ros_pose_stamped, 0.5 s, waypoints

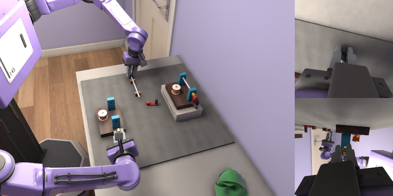R 518 -166 75, -26 91 -33, -90 -35 -26, 15. L 509 225 32, -16 -6 -99, 91 37 -17, 17. Base. Camera 635 -656 790, -3 69 -72, 100 8 3
right_pose: {position: {x: 0.5182, y: -0.1656, z: 0.0755}, orientation: {x: -0.713, y: 0.396, z: 0.410, w: 0.408}}
right_gripper: {position: 0.0148}
left_pose: {position: {x: 0.5086, y: 0.2255, z: 0.0317}, orientation: {x: -0.556, y: -0.827, z: 0.070, w: 0.049}}
left_gripper: {position: 0.0171}
base: {forward: 0.0000, left: 0.0000, turn_left: 0.000}

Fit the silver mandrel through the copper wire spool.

right_pose: {position: {x: 0.5179, y: -0.1653, z: 0.0753}, orientation: {x: -0.713, y: 0.396, z: 0.410, w: 0.409}}
right_gripper: {position: 0.0083}
left_pose: {position: {x: 0.4687, y: 0.2224, z: 0.0817}, orientation: {x: -0.562, y: -0.823, z: 0.070, w: 0.046}}
left_gripper: {position: 0.0094}
base: {forward: 0.0003, left: 0.0000, turn_left: 0.000}
